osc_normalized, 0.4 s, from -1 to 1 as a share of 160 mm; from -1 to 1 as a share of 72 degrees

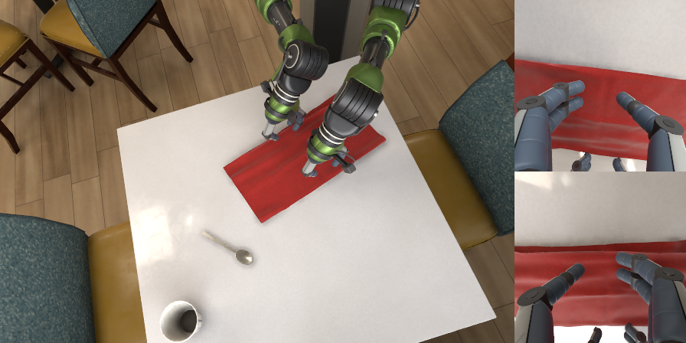R 482 102 41, -2 0 -100, -91 41 2, 40, tips 0 -29 145, 12 28 146, -12 28 146. L 530 237 41, -3 2 -100, 90 -44 -3, 42, tips 0 30 145, 12 -28 146, -12 -30 147. Camera 886 342 879, -29 -27 -92, -48 87 -10

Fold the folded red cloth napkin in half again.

[-0.014, 0.002, -0.004, -0.006, -0.003, -0.007, 0.67, 0.000, 0.009, 0.007, 0.000, 0.001, 0.004, 0.000, -0.002, 0.004, 0.012, 0.000, 0.000, -0.001, -0.005, 0.002, 0.81, 0.000, -0.076, -0.021, 0.000, 0.059, -0.014, 0.000, 0.063, -0.014]
